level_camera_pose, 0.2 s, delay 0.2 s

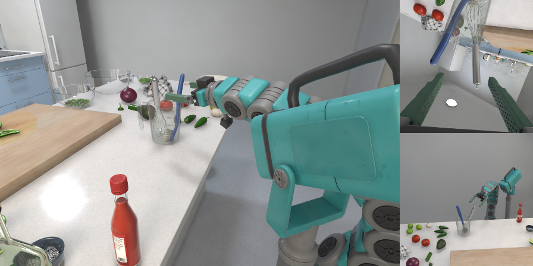R -49 198 721, -64 15 75, -73 20 -66, 80. Camera 1332, 1 42 91, 100 -2 0
R488550430436515575427520434080

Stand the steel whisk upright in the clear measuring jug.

R487550431436516575428520434080
